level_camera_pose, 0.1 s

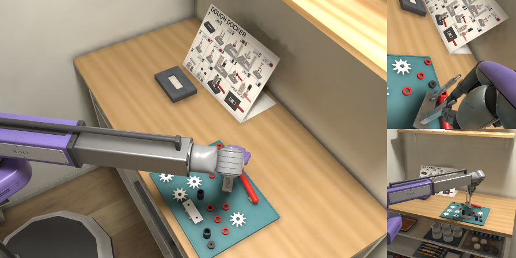R 114 1013 657, 0 100 -1, 31 0 95, 0, tips 14 39 121, 17 59 122, 7 32 72, -8 28 64, -17 31 56. Base. Camera 1172, 0 78 63, 100 0 0
R528753414500600499531500595000t500500500i500500500m500500500r500500500l500500500 B500500500

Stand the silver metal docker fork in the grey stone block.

R528752414500600500531500595000t507533480i506466483m500501497r500500499l501500501
